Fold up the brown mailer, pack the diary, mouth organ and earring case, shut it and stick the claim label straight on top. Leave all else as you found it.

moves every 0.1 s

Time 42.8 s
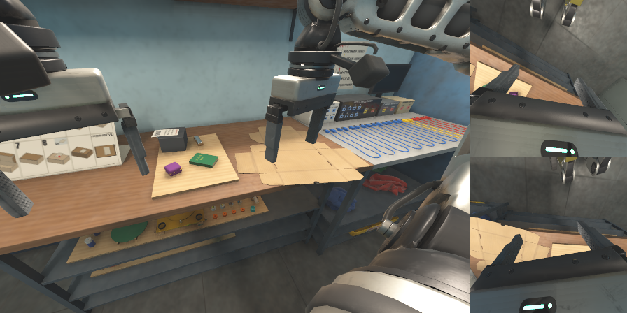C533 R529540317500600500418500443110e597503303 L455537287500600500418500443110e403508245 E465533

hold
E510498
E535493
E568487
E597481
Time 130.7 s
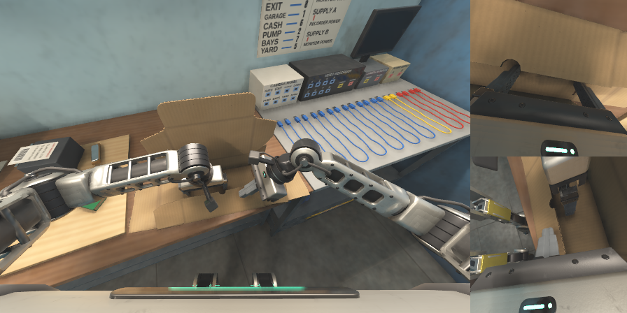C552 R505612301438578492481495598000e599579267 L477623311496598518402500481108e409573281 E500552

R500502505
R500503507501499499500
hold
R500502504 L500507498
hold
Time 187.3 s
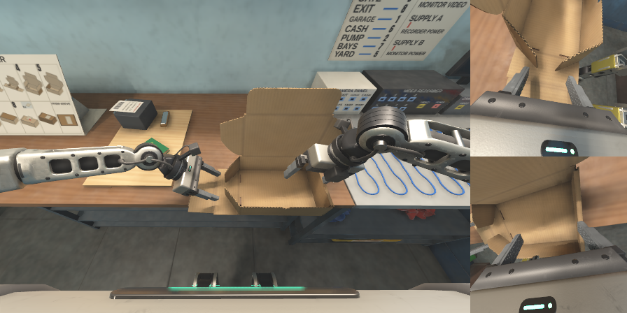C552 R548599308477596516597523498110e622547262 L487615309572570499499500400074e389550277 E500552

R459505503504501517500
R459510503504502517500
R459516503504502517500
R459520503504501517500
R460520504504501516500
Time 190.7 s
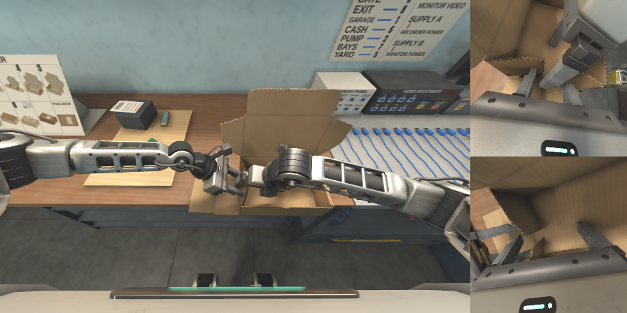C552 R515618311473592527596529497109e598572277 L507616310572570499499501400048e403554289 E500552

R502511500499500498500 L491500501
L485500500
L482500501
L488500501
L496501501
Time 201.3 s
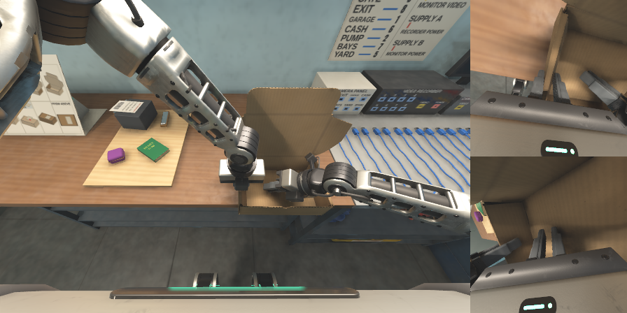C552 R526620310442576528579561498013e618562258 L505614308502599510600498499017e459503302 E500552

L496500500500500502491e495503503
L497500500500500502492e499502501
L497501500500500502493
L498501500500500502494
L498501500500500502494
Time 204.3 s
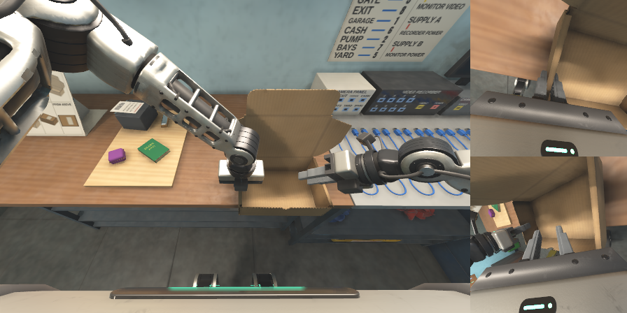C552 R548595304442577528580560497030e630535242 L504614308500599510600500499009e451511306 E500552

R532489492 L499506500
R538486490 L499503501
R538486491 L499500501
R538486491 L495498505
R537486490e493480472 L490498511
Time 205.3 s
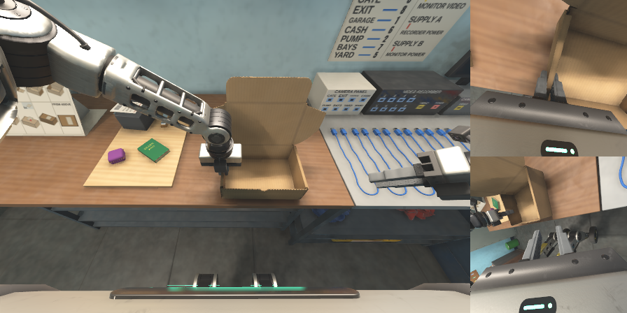C552 R580582296443577528580560497030e627511216 L491613321500599510600500499009e434515305 E500552

L473500529e471513496
L473500528e474511495
L475500525
L479500521
L484499518
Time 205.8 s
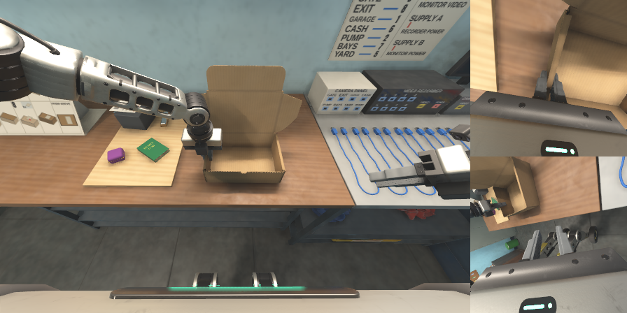C552 R580582296443577528580560497030e626511216 L476612336500600510600500499009e421519303 E500552

L488500513
L492501509
hold
hold
L501499500
hold
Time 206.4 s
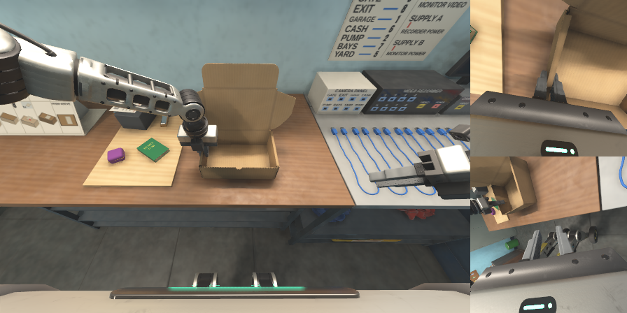C552 R580582296443577528580560497030e626511216 L473613339500599510600500499009e420520303 E500552

hold
hold
hold
R501500499
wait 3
B504500500
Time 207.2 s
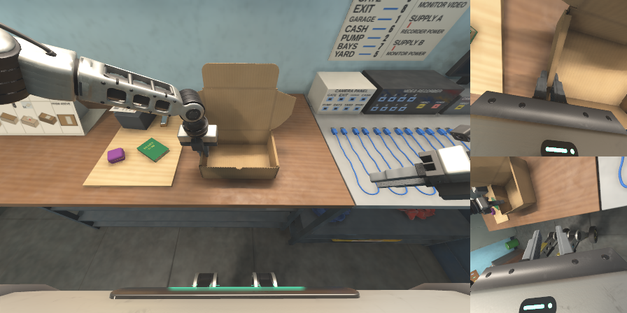C552 R581582295443577528580560497030e626511215 L473612339500599510600500499009e420520303 E500552

B517500500
L500500500500500500500 B532500500
B541500500
L500501502 B540500500
B530500500
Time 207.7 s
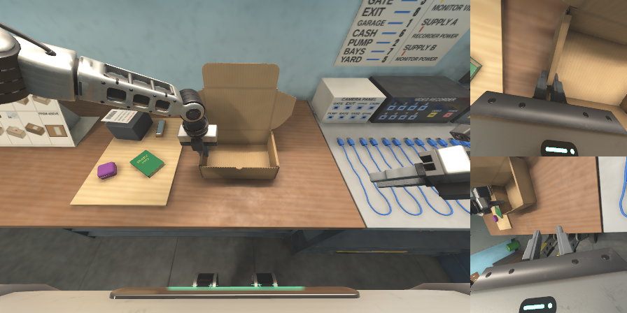C552 R581582295443577528580560497030e626511215 L473613339500599510600500499009e420520302 E500552

B514500500
L500499498
hold
hold
hold
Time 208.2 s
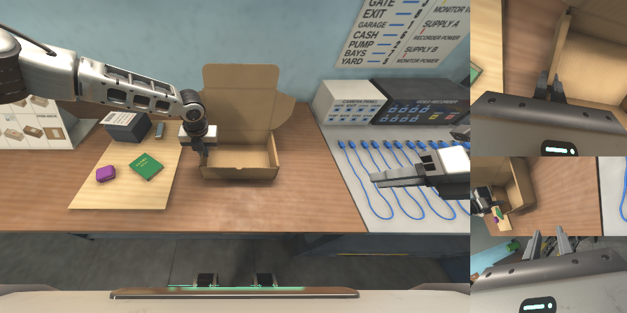C552 R581582295443577528580560497030e626511215 L473613339499599510600501499009e420520303 E500552

hold
hold
L500502500
L500505500500500499521
hold
hold
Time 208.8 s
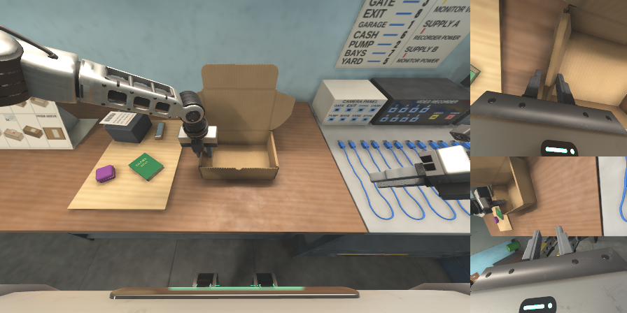C552 R581582295443577528580560497030e626511216 L473614339501599510600499499030e420521303 E500552

hold
hold
hold
R480501505501500500496 L498500500
R461502510501501501491 L497500499
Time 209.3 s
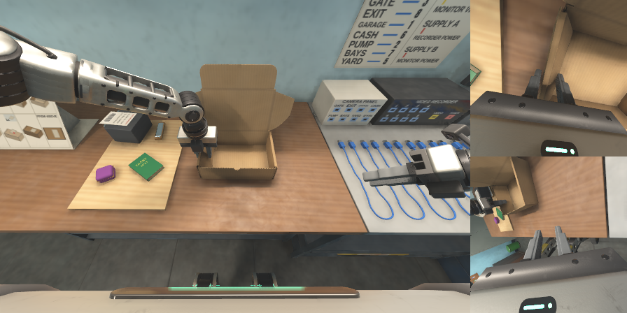C552 R577582296443577528580560497026e627511217 L473614339500599510600500499030e419521303 E500552

R453503512501501501500 L497501500
R454503512502501501496
R454503511502502502500 L500500500
R454503511502502502495
R454503512502501501500
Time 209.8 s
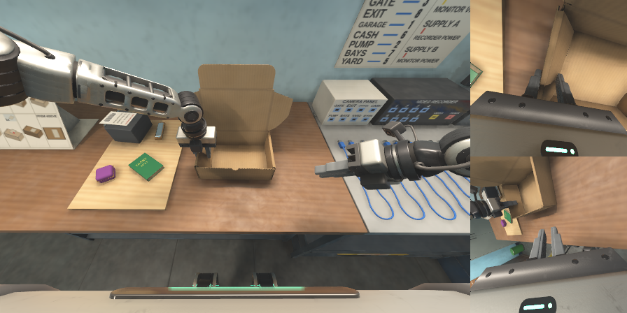C552 R549584303441574532578563498012e630524234 L472614339500599510600500499030e419521302 E500552

R454503512502501501497
R455503512502502501500
R455502512502502501500e483546544 L500500500500501500490
R455503512502502501500e476542545 L500500500498501500490
R455504512502501501493 L500499500496500500480
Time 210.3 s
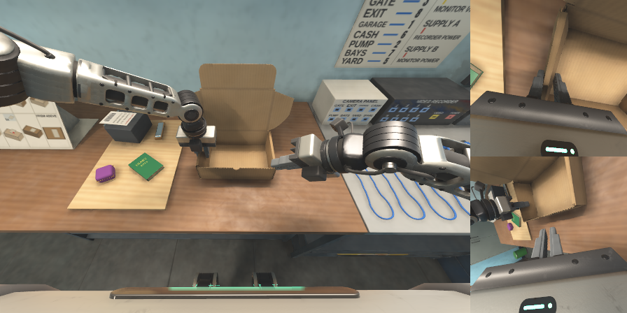C552 R523585310441572536577564498000e623550258 L472613339500600508600500498020e419521302 E500552

R455506512502501501500 L501499500
R455507513501501501500 L500499500
R456509514501501501500 L500498500
R457511514502501501500
R457513514502501501500e460521522
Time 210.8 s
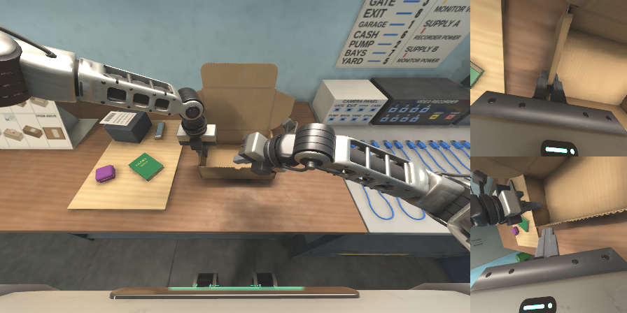C552 R498591317440570539575566499000e601569276 L472613339500600507600500498008e419521303 E500552

R457514514502501501500e460517519
R458514515502501501500e460515515
R459514514501501501500e460513512 L500501500
R458516510e461512509
R460515506501500501500e463511506 L500501500
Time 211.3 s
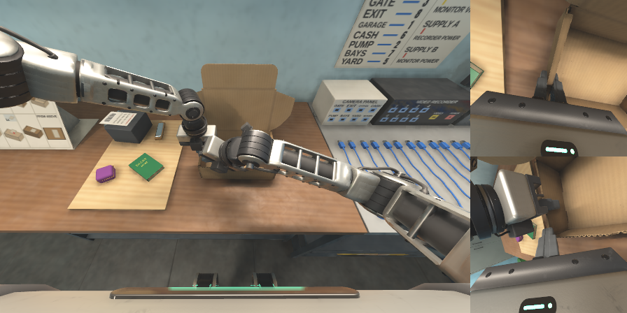C552 R475599324440568541575567499000e578577285 L472613339500600507600500498008e419522303 E500552

R476510503e478506503 L500501500
hold
hold
hold
hold
hold
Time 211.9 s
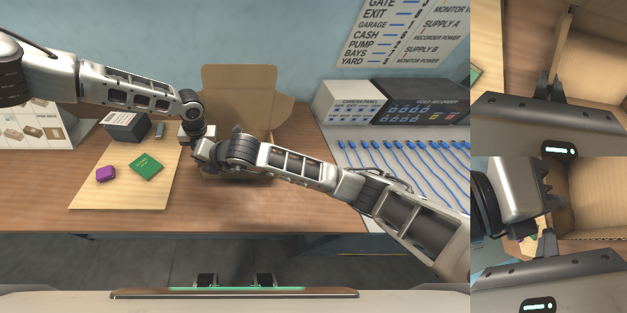C552 R471600325439568542574567499000e573579285 L472613339500600507600500498008e419522303 E500552

L500501499
hold
hold
hold
R499504500 L499501499499500500506
R498507500
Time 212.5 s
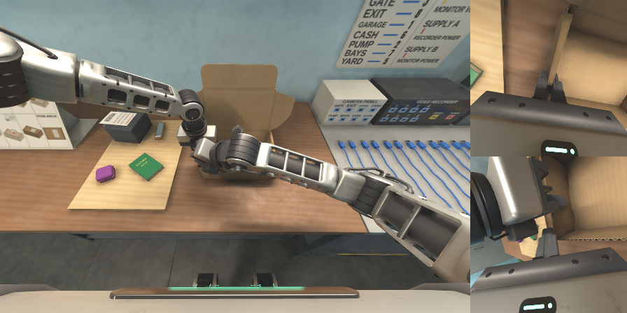C552 R471601325439568542574567499000e573579285 L472613339500600508600500498008e419522303 E500552

R498507500 L500503499
R498508500
R498509500 L500504499
R498510500 L500505499
hold
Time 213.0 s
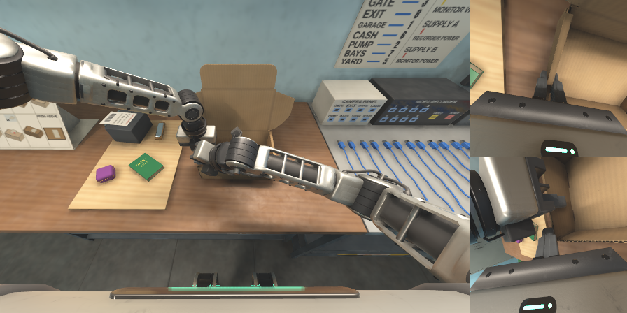C552 R470602325438566542573568500000e572580285 L472614339500600507600500498009e419522303 E500552

hold
R501509500
hold
R501508500
R503505500
R504501500
R506499500
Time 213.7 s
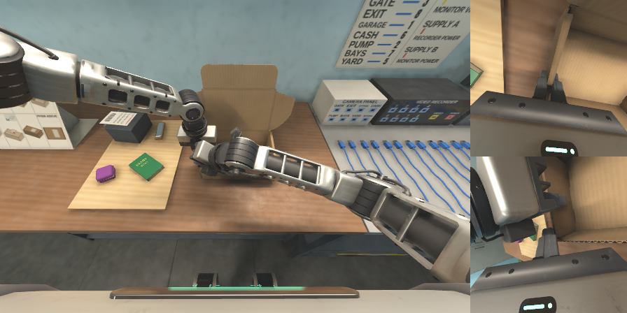C552 R470602325439567542574568500000e572580285 L472614339500600507600500499009e419522303 E500552

R506498500
R504501500
R502506501
R502508501
R501510501 L499505500
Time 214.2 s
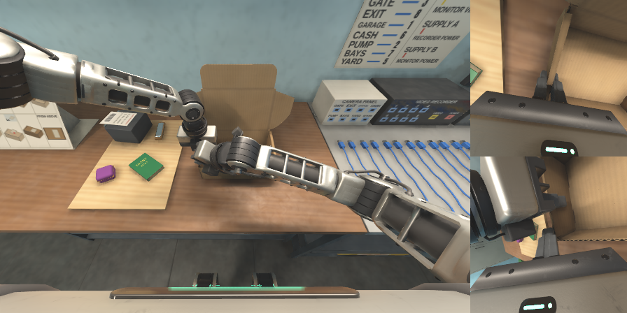C552 R470602325438566542573568500000e573580285 L472614339500600507600500499009e419522303 E500552

R501511501
hold
hold
hold
R502506501 L499504500
R503502501 L499503500
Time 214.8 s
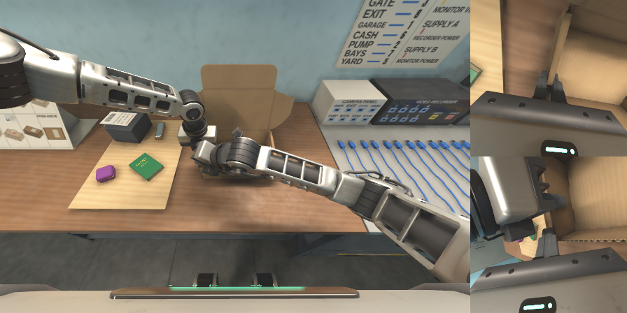C552 R470602325438567542573568500000e573580284 L472614339500600507600500499009e419522303 E500552

R503499500 L499502500
R504496500 L498502500500500500514
R504495500 L498502500500501500511
R502497501
hold
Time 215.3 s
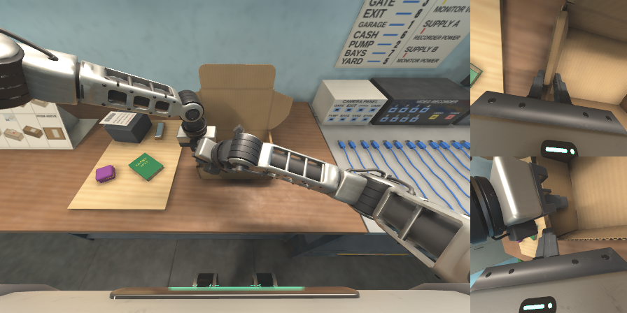C552 R472600325439568542574567499000e574579285 L472614338500600507600500498020e419522303 E500552

hold
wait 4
L500500500500500500490
L500500500500500500490
R499500500 L500500500500500501494
L500500500500500501494
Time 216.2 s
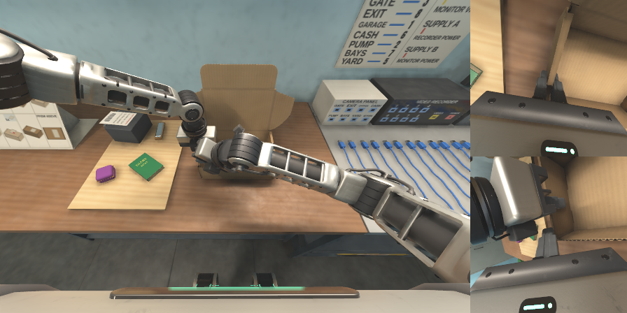C552 R472600325439568542574567499000e573579285 L472614338500600507600500499009e419522303 E500552

hold
R500501500
R499501500
L500500500500500500507
R499501500
hold
R500501499
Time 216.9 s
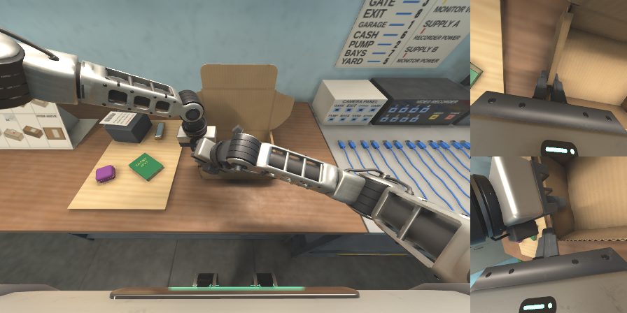C552 R471601325439568542574567499000e573579285 L472614339500600507600500498009e419522303 E500552

hold
hold
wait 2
R500502502
R499503503
R499504502
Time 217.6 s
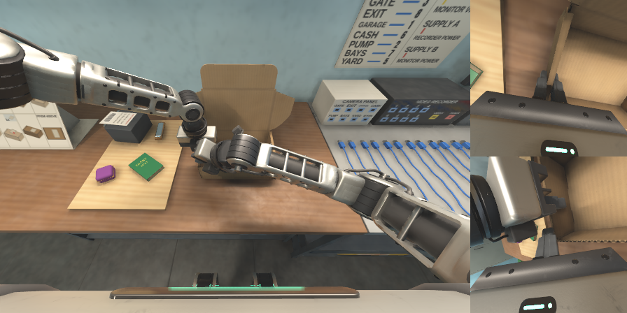C552 R471601325439568542574567499000e573579285 L472614339500600507600500498009e419522303 E500552

R499505501 L500501500
R500507500 L500502500
R499508500
R499509500 L500503500
R499510500
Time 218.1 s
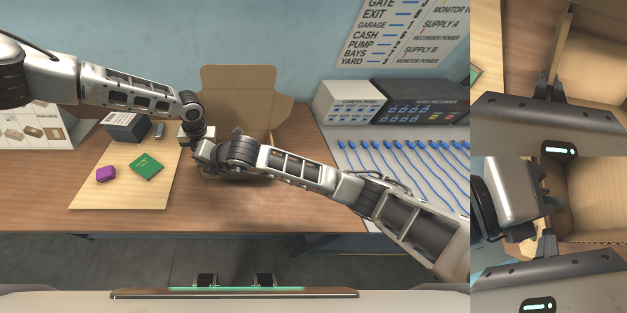C552 R471602326439567542574568500000e573580284 L472614339500600507600500498009e419522303 E500552

hold
R499510500
hold
L501503500
hold
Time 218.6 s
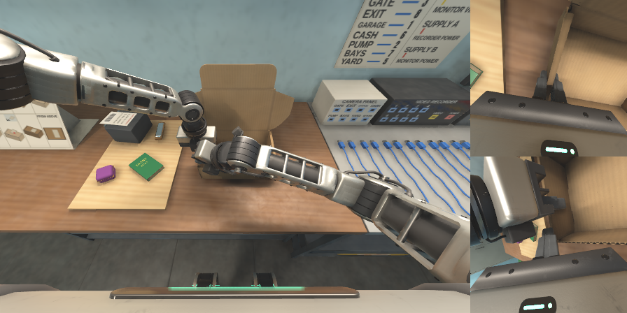C552 R471602326439566542573568500000e573580284 L472614339500600507600500499009e419522303 E500552

hold
hold
hold
L501503500500500500509
R498510500
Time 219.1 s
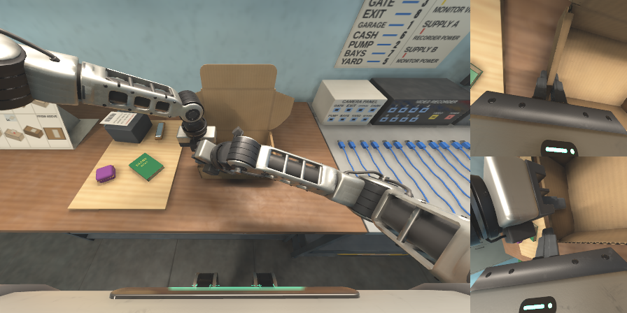C552 R471602326439567542573568500000e573580284 L472614339500600507600500499009e419523303 E500552

R498510500 L501502500500500500514
hold
L499499501500500500496
L499498501
hold
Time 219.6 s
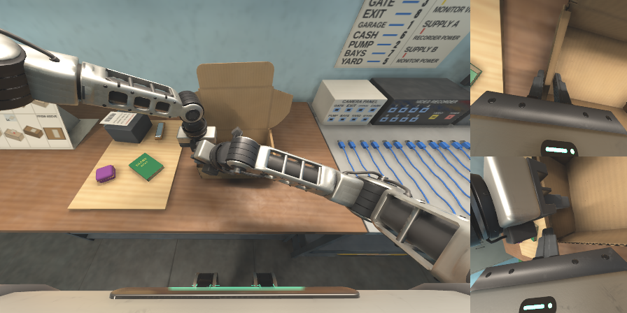C552 R470602326438566542573568500000e572580284 L472614339500600507600500499020e419522303 E500552

R502507500
R503504500e501496503 L500500500
R502500500
R501496500
R501496500
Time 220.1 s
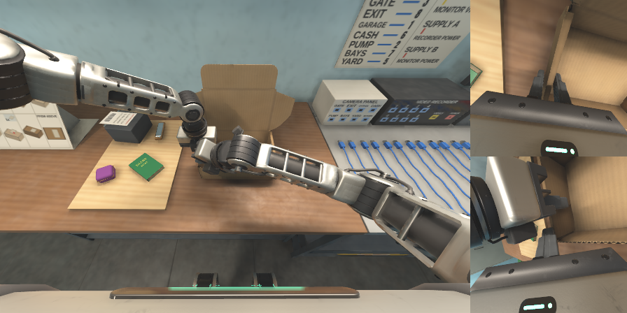C552 R471602326439568542574567499000e573579285 L472614338500600507600500499020e419522303 E500552

hold
hold
hold
hold
R514492490
R528483481500499499500
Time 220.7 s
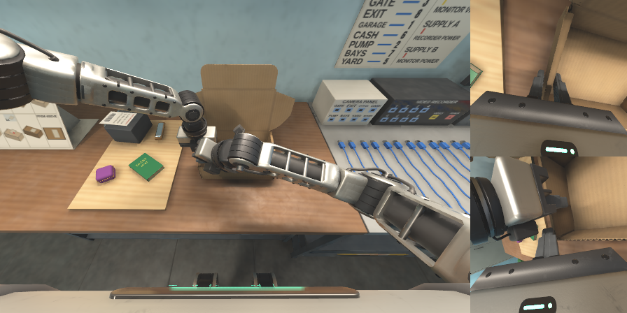C552 R474600324439568542574567499000e576579284 L472614338500600507600500499020e419522302 E500552

R534480483501495498500 L500500500
R534481491502491496514 L500498500500500500505
R532483499503487495507e535473503 L500489498
R530485505504484494496e532469504 L500479495
R528486507504484493500 L500474494
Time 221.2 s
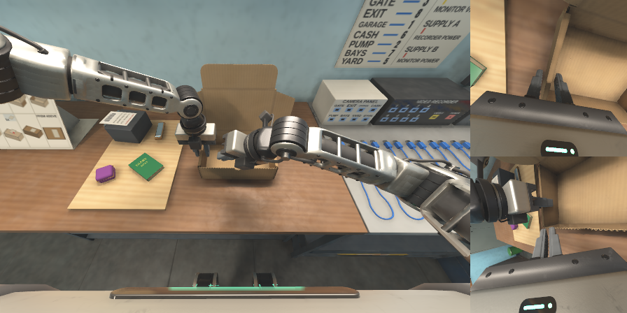C552 R492589320438571533578561517006e594567284 L472609337500600507600500499025e418519302 E500552

R528486508504484493503 L499473494e495482495
R528486508504484494500 L497475494500498500500
R528486508504484494503 L493478494500496501509
R528486508504484493500 L486486496500492501500
R528487508504484493500 L479494497501488501507
